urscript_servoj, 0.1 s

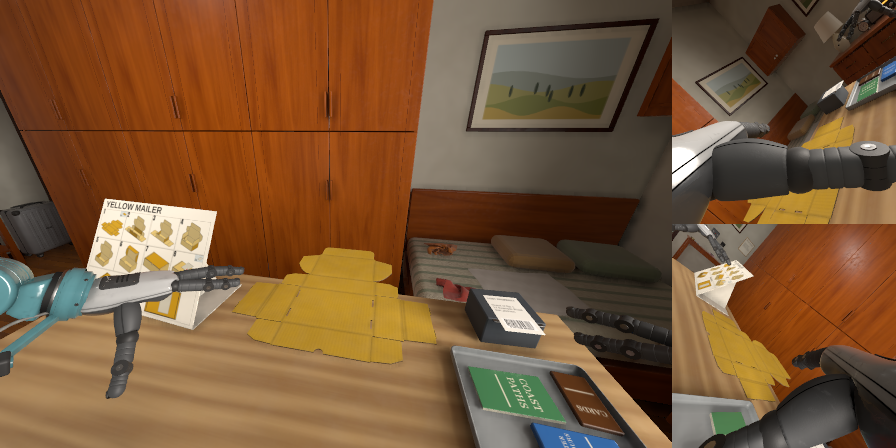R joints 64 103 -50 126 133 -31 -40, 453 -306 993, 29 30 -91, 64 64 42, 96, tips 62 -31 105, 25 127 113, 4 152 103. L joints 13 57 30 126 97 -73 -18, 450 314 991, 30 -30 -90, -64 64 -43, 96, tips 104 19 73, 26 -139 102, 4 -153 102. Torso joints 199. Base. Head 12 22. Camera 206 19 1289, 91 19 -38, 20 -98 0
servoj([1.1086, 1.7968, -0.8654, 2.2017, 2.3173, -0.5362, -0.7029]) # right
rq_move(0) # right
set_thumb([0.062, -0.031, 0.105]) # right
set_index([0.025, 0.127, 0.113]) # right
set_middle([0.004, 0.152, 0.103]) # right
servoj([0.2296, 0.9956, 0.5301, 2.2003, 1.6930, -1.2659, -0.3166]) # left
rq_move(0) # left
set_thumb([0.104, 0.019, 0.073]) # left
set_index([0.026, -0.139, 0.102]) # left
set_middle([0.004, -0.153, 0.102]) # left
set_torso([0.199])
set_base([0.000, 0.000, 0.0000])
set_head([0.2049, 0.3885])

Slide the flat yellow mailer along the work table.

servoj([1.0397, 1.5776, -0.7046, 2.0437, 2.1129, -0.6813, -0.4370]) # right
set_thumb([0.072, -0.030, 0.100]) # right
set_index([0.026, 0.133, 0.108]) # right
set_middle([0.004, 0.153, 0.102]) # right
servoj([0.3081, 1.0728, 0.3616, 2.1496, 1.6069, -1.1943, -0.2293]) # left
set_thumb([0.110, 0.015, 0.064]) # left
set_index([0.027, -0.143, 0.097]) # left
set_middle([0.005, -0.153, 0.102]) # left
